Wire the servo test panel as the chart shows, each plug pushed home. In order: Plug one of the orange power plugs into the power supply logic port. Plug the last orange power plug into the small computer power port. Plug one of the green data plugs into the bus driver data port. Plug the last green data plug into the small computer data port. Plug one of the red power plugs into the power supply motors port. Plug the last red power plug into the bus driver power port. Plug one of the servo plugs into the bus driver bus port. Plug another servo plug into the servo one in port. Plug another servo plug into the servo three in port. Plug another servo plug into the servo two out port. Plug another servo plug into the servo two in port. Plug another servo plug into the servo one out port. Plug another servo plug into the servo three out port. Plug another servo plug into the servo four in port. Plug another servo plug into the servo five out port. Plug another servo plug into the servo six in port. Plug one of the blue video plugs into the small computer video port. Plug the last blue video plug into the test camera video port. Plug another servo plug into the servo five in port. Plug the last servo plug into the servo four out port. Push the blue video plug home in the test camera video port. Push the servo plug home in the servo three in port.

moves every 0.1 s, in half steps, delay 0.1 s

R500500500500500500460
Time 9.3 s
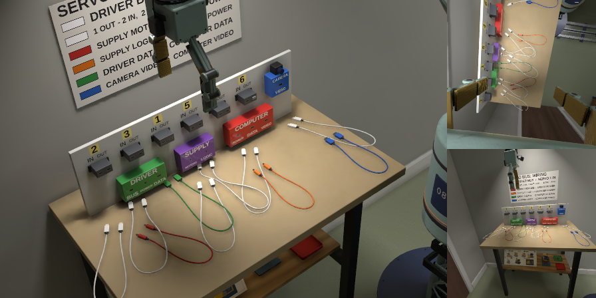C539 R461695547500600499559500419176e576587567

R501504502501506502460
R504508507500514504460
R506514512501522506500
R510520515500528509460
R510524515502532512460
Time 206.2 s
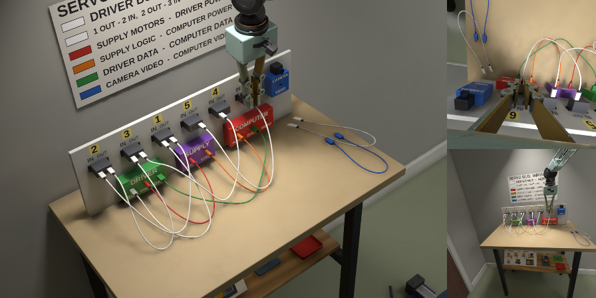C539 R500753620496600505419500441012e601618574

R495502512
hold
hold
R496502505
R497502499503500501514
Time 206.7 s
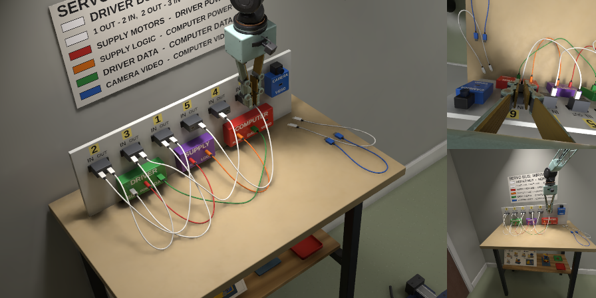C539 R499753620496600505419499441012e600618575

R497500499503500501507
hold
hold
hold
R501502502
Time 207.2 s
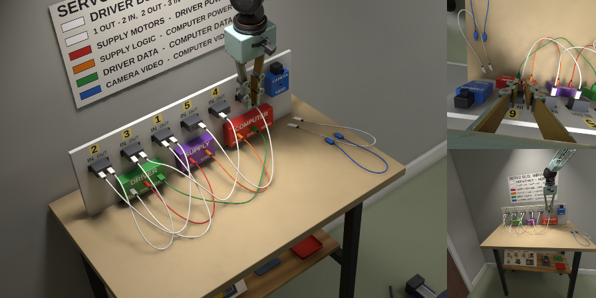C539 R499753620496600506419500441019e600618574

hold
hold
hold
R509480495
R524462490500500500523
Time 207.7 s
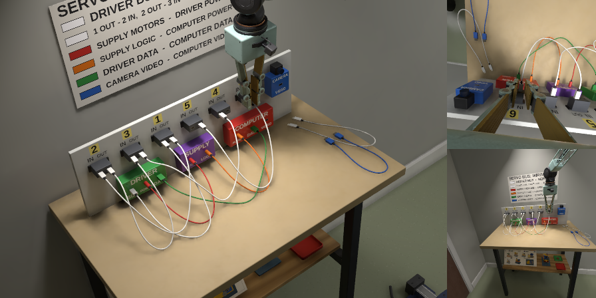C539 R499753620495600506419500441019e601618574

R560466489
R590484496
R606492501
R611490501
R614492497
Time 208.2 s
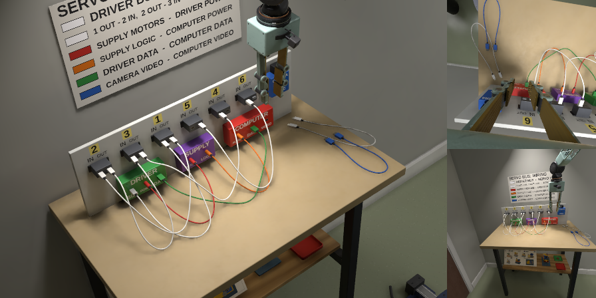C539 R514747618494600506419499441042e616608570

R613496493
R607512494
R596532497
R581556500
R566576497
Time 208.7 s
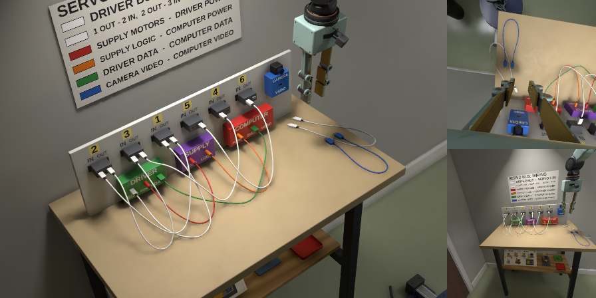C539 R546749617493600506419498441042e637598566

R543590496
R525588496
R515570499
R512546501
R506522499
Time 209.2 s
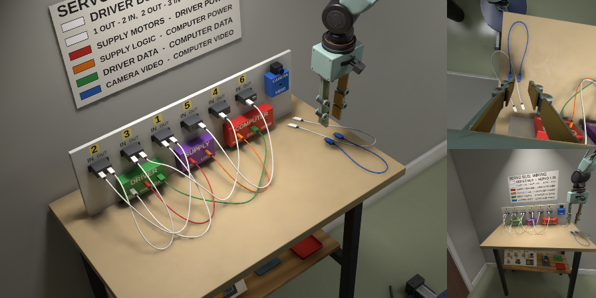C539 R557771617495600505419499441042e631601571

hold
hold
hold
R504516503499498498482
R506534503496498497500
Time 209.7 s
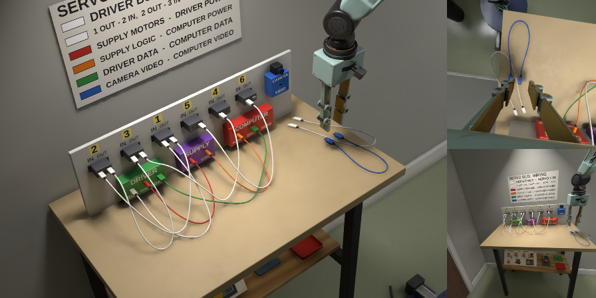C539 R558774617495600506419500441042e630602571

R504554503495498498500
R503562501496498497500
R503556501
R502542504500500500500
R504526503
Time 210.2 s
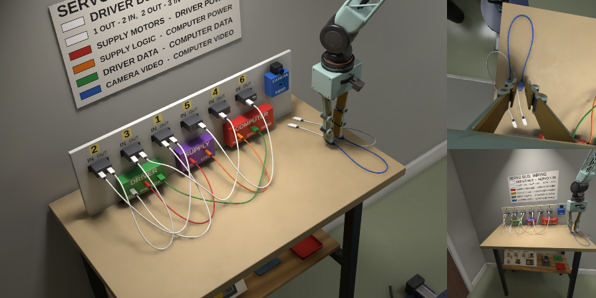C539 R559787617498600503420500440024e620608578

R498514501
hold
hold
hold
R500500500500500500476
hold
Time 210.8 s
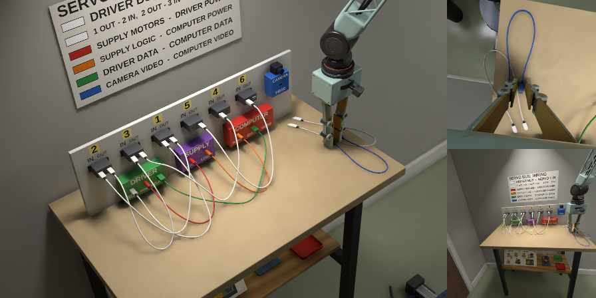C539 R559791617498600503420500440024e618609580

hold
hold
hold
hold
hold
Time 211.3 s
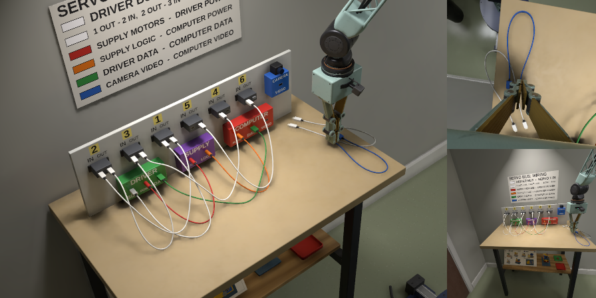C539 R559790617498600503420500440000e618609580

hold
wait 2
R500500500500500500525
R500498500
R500486500
R498470501500500500540
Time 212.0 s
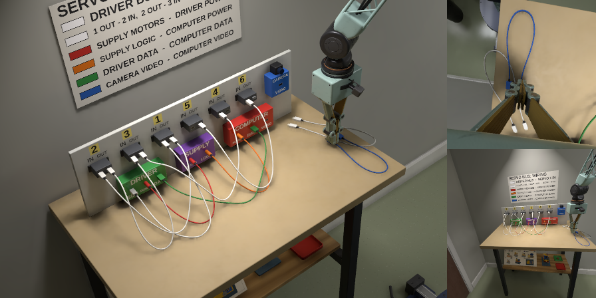C539 R559791617498600502420500440000e618609580

R500456500500500500533
R500452500
R500460500
R498472501
R498486501
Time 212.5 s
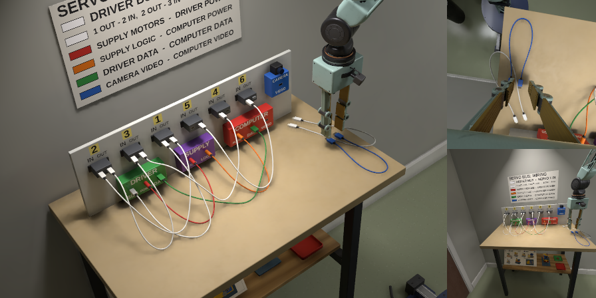C539 R559780617498600503420500440043e625605576

hold
hold
hold
R503524501500504500484
R503546501500506500500
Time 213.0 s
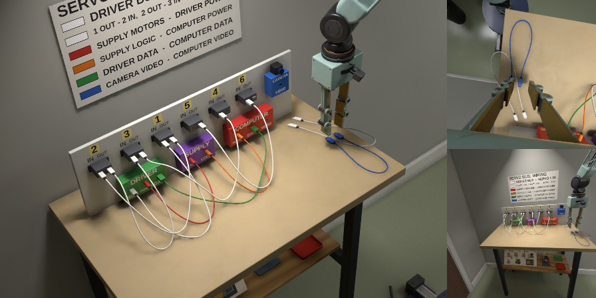C539 R559778618498600502420500440043e626604575

R503558501
R502548499500502500500
R499534498
R499516498
R500508500501500502466
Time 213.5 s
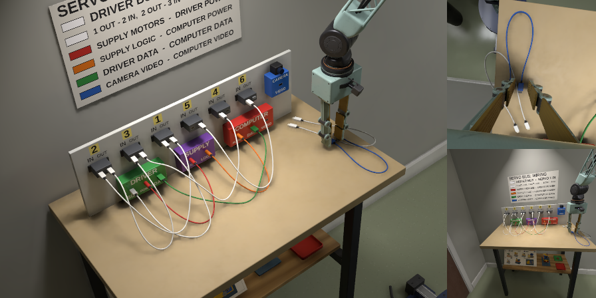C539 R559790618499600502418500443033e618609580

hold
hold
hold
hold
hold
hold
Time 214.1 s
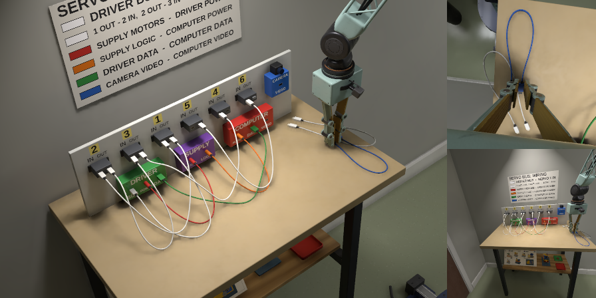C539 R559791618498600503418500443015e618610580

R498480496
R497456495
R492432497
R481420503
R477408503
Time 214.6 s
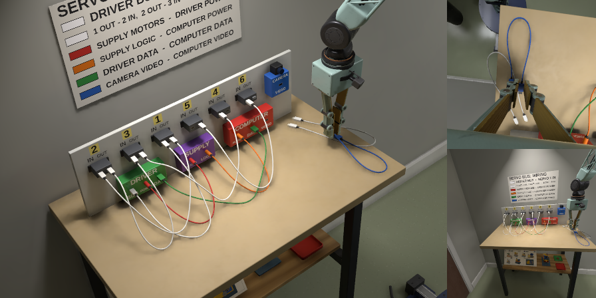C539 R558781617497600503418500443015e623606576

R476404501
R477398503497498499500
R473400505
R456410507
R436430506
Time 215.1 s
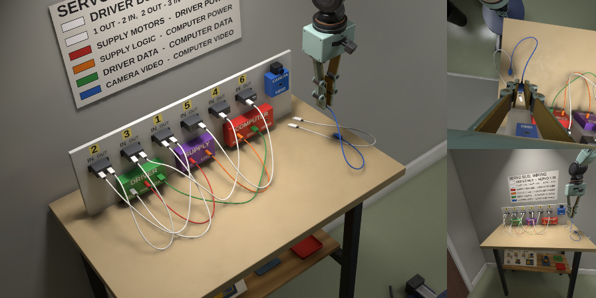C539 R551754618497600502418499442015e635600569

R418460507
R410488509
R408526510501498502500
R418556507
R438582503
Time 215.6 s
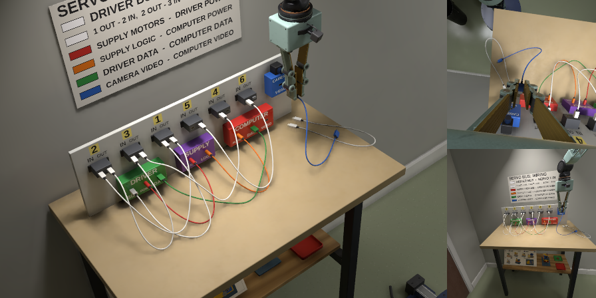C539 R529749620500600502419501442015e622605571

R459592503
R471586506
R478572509
R481560515
R482552521
